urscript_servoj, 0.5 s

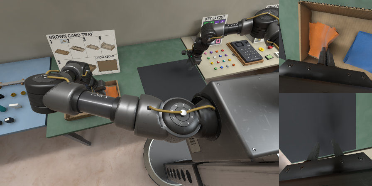R joints 90 10 -119 82 -62 4 71, 552 -121 861, 0 0 -100, 100 3 0, 40. L joints 90 71 -125 89 -48 17 -68, 425 514 842, 2 -30 -95, -4 95 -30, 3. Torso joints 780. Base. Camera -13 389 1606, 47 -12 -88, -18 -98 4
servoj([1.5789, 0.1823, -2.0696, 1.4320, -1.0799, 0.0717, 1.2358]) # right
rq_move(163) # right
servoj([1.5789, 1.2308, -2.1834, 1.5497, -0.8447, 0.2998, -1.1850]) # left
rq_move(249) # left
set_torso([0.780])
set_base([0.000, 0.000, 0.0000])

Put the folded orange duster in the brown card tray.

servoj([1.5381, 1.2086, -2.2003, 1.5000, -0.8229, 0.2402, -1.2095]) # left
